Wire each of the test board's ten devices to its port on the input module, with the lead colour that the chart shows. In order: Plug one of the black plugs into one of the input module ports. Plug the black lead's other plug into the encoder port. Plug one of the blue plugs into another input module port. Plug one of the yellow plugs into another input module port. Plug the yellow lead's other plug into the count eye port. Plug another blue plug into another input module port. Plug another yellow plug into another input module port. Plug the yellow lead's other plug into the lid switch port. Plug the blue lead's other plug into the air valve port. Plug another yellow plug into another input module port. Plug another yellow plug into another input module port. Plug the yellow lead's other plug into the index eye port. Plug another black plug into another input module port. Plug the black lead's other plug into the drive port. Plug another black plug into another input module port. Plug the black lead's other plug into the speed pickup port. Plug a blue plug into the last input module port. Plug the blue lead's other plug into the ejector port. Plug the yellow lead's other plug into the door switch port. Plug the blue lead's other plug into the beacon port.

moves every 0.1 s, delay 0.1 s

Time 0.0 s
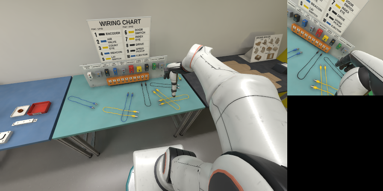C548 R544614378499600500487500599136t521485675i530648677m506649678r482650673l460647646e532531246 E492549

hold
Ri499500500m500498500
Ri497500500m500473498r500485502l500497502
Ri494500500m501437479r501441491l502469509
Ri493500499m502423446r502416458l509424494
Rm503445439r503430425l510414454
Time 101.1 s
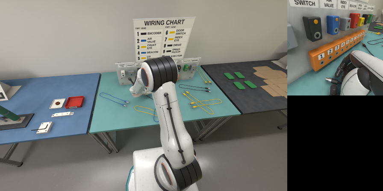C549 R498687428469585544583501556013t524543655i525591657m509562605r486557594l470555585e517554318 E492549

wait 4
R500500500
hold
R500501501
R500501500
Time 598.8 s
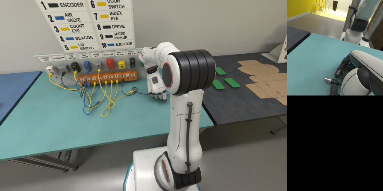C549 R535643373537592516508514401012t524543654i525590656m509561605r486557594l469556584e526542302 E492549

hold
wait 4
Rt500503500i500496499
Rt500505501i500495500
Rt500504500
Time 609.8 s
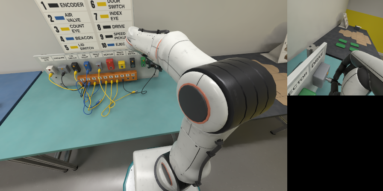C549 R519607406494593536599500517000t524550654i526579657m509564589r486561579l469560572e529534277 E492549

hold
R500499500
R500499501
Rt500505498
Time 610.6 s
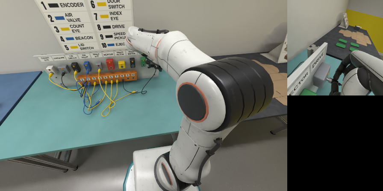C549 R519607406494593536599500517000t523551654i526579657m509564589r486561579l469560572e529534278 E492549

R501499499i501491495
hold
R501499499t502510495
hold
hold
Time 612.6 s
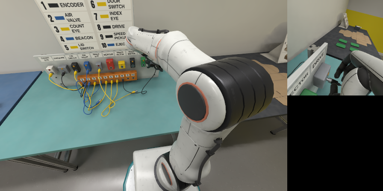C549 R519607406493593536599500517007t525547654i525588657m509561602r486557592l470556583e529534278 E492549

R500502497501502500500m500501503r500500502l500500501
R499502497501503500500l500500501
R500502497
R500502498500501500500
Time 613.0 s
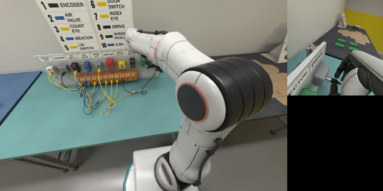C549 R518608405495592538599500513007t525547654i525588657m509562605r486557594l470556585e529534278 E492549

hold
hold
hold
Rt500505500i501494499
hold
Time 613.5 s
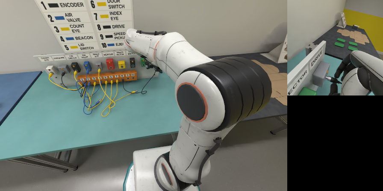C549 R518609405495592538599500513005t525548654i525587657m509562605r486557594l470556585e529534278 E492549

hold
Rt500498500i500499500
Rt501504497i501494497m500500499r500500498l501500498
Rt501511494i502488493m500500495r500500496l501500496
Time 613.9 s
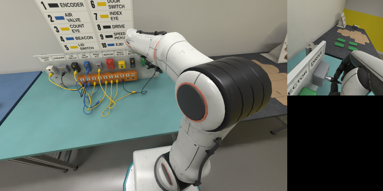C549 R518609405495592538599500513001t525550654i526583656m509562605r486557594l470556584e529534278 E492549

Rt502517492i503484491r500500496
Rt502515493m500500495r500500496l501501496
Rt502516493i503485493m500500496r500500496l501501496
Rm500500496r500500496
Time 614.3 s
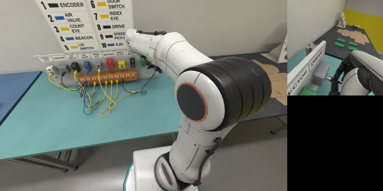C549 R518609405495592538599500513000t525552653i526581655m509562598r486557588l471556579e529534278 E492549

Rm500500496r500501496l500501497
Rm500500496r500501496l500501497
Rm500500496r499501496l500501497
Ri502485492m500500496r499501496l500501497
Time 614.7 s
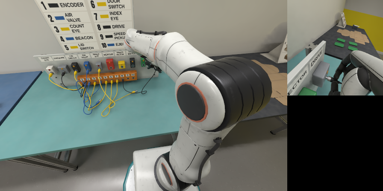C549 R518609405495592538599500513000t525552654i527581656m509562593r486558583l470558575e529534278 E492549

hold
Rm500502498r500502498l500501498
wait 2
R501499500m500501499r499502499
R500499501
R500499502
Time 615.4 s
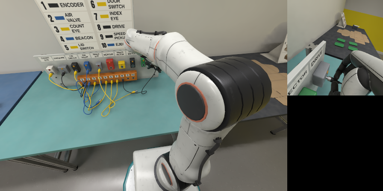C549 R518609405495592538599500513000t525552654i526581656m509564589r486560580l469559572e529534278 E492549

R500499502
R500499503
R500498504
R500498504
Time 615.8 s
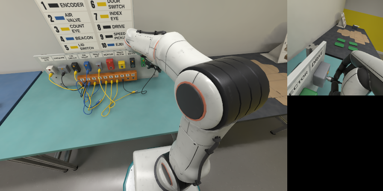C549 R518609406495592538599500513000t524552654i526581656m509564589r485561579l469559572e528534279 E492549

R500498504
R499499505
R499499506
R499499507500500500500
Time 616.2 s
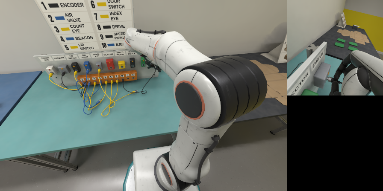C549 R518608407495592538599500513000t523552653i526581656m509565589r485561579l469559572e528534280 E492549

R499500507
Rt505516493i503484492
R500500505
R499500506
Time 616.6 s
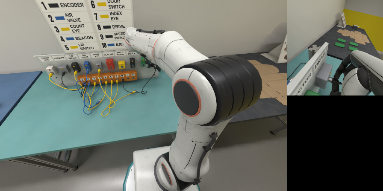C549 R518608408495592538599500512000t522552653i526581656m509564589r485561579l469559572e528535281 E492549

R499500506
R499500506
hold
hold
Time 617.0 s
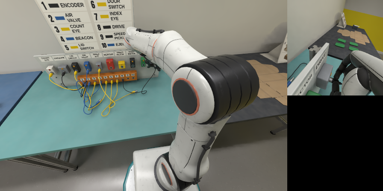C549 R518608409495592538599500512000t522553653i526581656m509564589r485561579l469559572e527535282 E492549

hold
hold
Rt507516493
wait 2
R500500503
R501501500
R501501499
R501500498
R501500497
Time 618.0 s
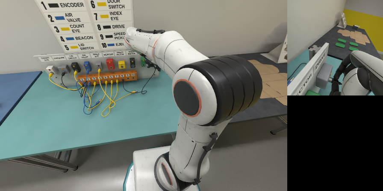C549 R518608408495592538599500513000t523552654i526580656m509564589r485561579l469559572e528535280 E492549

R501500496
hold
hold
hold
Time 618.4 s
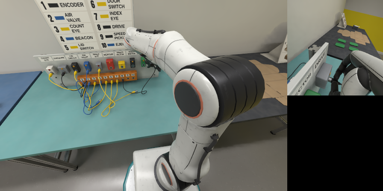C549 R518608407495592538599500513000t525552654i526580656m509564589r485561579l469559572e528535280 E492549

hold
hold
hold
hold
R501499499500500500500
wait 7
Rt503512494i502490494
Rt501504499i501497499
Rt500499500i500501500
Rt500498500
Rt500498500i499502500
Rt500498500i499503500
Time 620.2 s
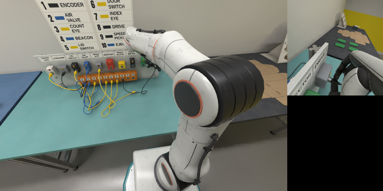C549 R518608407495592538599500513002t525550655i526581656m509564589r485561579l469559572e528535280 E492549

Rt500494501i499507500m500499503r500499502l500499502
Rt500490502i499508500m500498509r500499505l500498505
Rt500494500m500497510r500498505
Rt500498499m500498510r500498509l501498507
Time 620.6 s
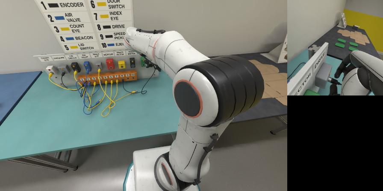C549 R518608407495592538599500513013t525541656i525590656m509562597r486559584l469557576e528535280 E492549

Rt500501499m499500507r500500506l501500505
Rm499501505r500501505l500500504
Rt500501500r500500503l500500502
Rm500500502l500500502
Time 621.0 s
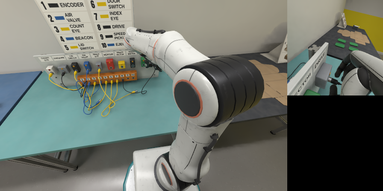C549 R518608407495592538599500513013t525542655i525591657m509562604r486559591l469557582e528535280 E492549

Rr500499502l501500502
Rr500499502l501500502
Rl501499501
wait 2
R501489495
R501480488501501501500
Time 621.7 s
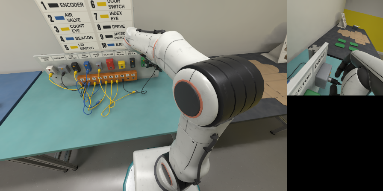C549 R518606407495592538599500513012t525543655i525591657m509561605r486557594l470556584e528534279 E492549

R494479475500503501500
R485484463500506501500
R479491457500508501500
R476496457499509502500
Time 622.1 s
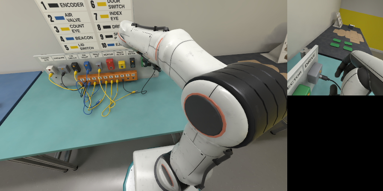C549 R513599392497592540600501505012t525543655i525591657m509561605r486557594l470556584e531533271 E492549

R474501459498511502500
R473503462499512502500
R471509468499514502500
R468515475498516502500
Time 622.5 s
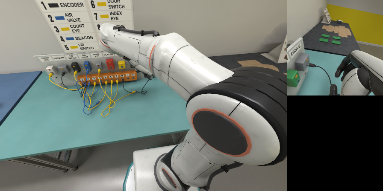C549 R501600376501592540599504487012t525543655i525591657m509561605r486557594l470556584e530533270 E492549

R466518482498516501500
R465519485498516501500
R463520485499516502500
R462522486499516502500
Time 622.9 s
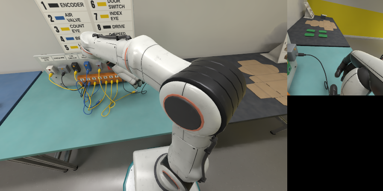C549 R486608368510592538593505463012t525543655i525591657m509561605r486557594l470556584e519536280 E492549

R464526489499516502500
R467531493499516501500
R473535501500514501500
R477538508500511502500
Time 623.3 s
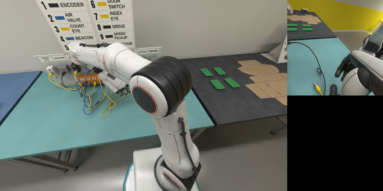C549 R472621365519592535581505442012t525543655i525591657m509561605r486557594l470556584e505542291 E492549

R483532509499508502500
R489522506499505502500
R494511503500502502500
hold
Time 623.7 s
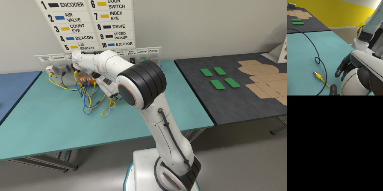C549 R466632368522592532575505434012t525543655i525591657m509561605r486557594l470556584e498548298 E492549

R501499499
hold
R501500499500500500500
R500503500500501500500
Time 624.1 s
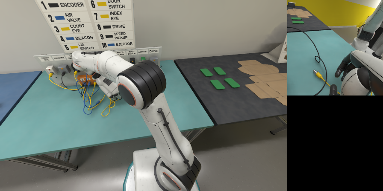C549 R466632368521592532575506434012t525543655i525591657m509561605r486557594l470556584e498548298 E492549

R500507500499502499500
R501512501499503499500
R501515501499503499500
R501515500498503499500
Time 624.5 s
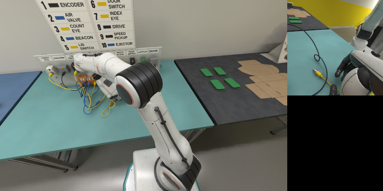C549 R466637368524592530572504431012t525543655i525591657m509561605r486557594l470556584e496551301 E492549

R501514500498503498500
R501511500499503499500
R500508499
R501503499500501500500
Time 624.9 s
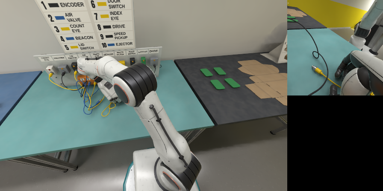C549 R466643368527593527570501428012t525543655i525591657m509561605r486557594l470556584e494554304 E492549

hold
hold
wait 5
R500500500
R500501500
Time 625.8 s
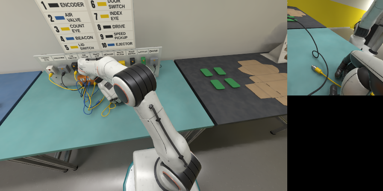C549 R466643368527593527569501428012t525543655i525591657m509561605r486557594l470556584e493554304 E492549

R500501499
R500501498
R500501498
R500501498
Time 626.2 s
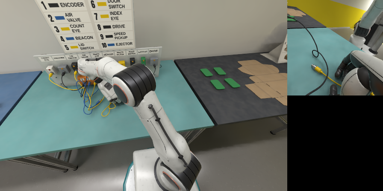C549 R466644368527592527569501428012t525543655i525591656m509561605r486557594l470556584e493554304 E492549

R500502499
R501499499
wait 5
Rt499504500i500496500
Ri501495500
